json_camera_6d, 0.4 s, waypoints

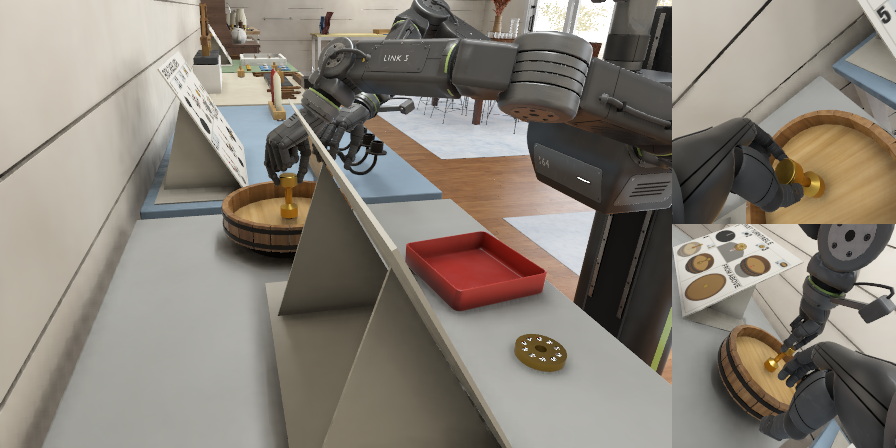R 6 -116 899, -22 96 14, -58 -2 -81, 44, tips 13 11 105, 18 67 106, 4 67 105, -11 68 102, -23 70 92. L -81 -76 800, -1 91 41, 94 -13 31, 15, tips 12 -20 104, 13 -57 105, 6 -38 53, -8 -35 47, -18 -35 43. Base. Camera 366, 1 -91 -41
{"right": {"position": [0.006, -0.116, 0.899], "rotation": [0.782, 0.263, -0.565, -0.582, -0.015, -0.813], "gripper": 0.044, "thumb": [0.013, 0.011, 0.105], "index": [0.018, 0.067, 0.106], "middle": [0.004, 0.067, 0.105], "ring": [-0.011, 0.068, 0.102], "little": [-0.023, 0.070, 0.092]}, "left": {"position": [-0.081, -0.076, 0.800], "rotation": [-0.341, -0.391, 0.855, 0.940, -0.131, 0.314], "gripper": 0.015, "thumb": [0.012, -0.020, 0.104], "index": [0.013, -0.057, 0.105], "middle": [0.006, -0.038, 0.053], "ring": [-0.008, -0.035, 0.047], "little": [-0.018, -0.035, 0.043]}, "base": [0.000, 0.000, 0.000]}

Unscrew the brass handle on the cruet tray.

{"right": {"position": [0.005, -0.116, 0.899], "rotation": [0.782, 0.262, -0.565, -0.582, -0.016, -0.813], "gripper": 0.044, "thumb": [0.012, 0.011, 0.105], "index": [0.018, 0.068, 0.105], "middle": [0.004, 0.068, 0.105], "ring": [-0.010, 0.067, 0.102], "little": [-0.023, 0.070, 0.092]}, "left": {"position": [-0.079, -0.079, 0.798], "rotation": [-0.460, -0.368, 0.808, 0.888, -0.178, 0.424], "gripper": 0.000, "thumb": [0.015, -0.036, 0.100], "index": [0.016, -0.040, 0.100], "middle": [0.006, -0.038, 0.053], "ring": [-0.009, -0.036, 0.046], "little": [-0.018, -0.034, 0.043]}, "base": [0.000, 0.000, 0.000]}
